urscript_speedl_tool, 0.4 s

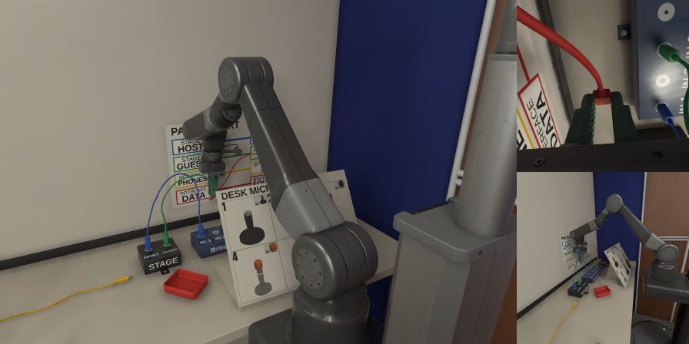R -156 483 1115, -5 100 -2, 45 0 -89, 16. Base. Camera 631, 0 34 94, 100 -1 0

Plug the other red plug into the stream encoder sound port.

speedl(in_tool([0.205, -0.001, -0.013, 0.00, 0.24, -0.04]), a=5)
rq_move(255)
set_base([0.000, 0.000, 0.000])
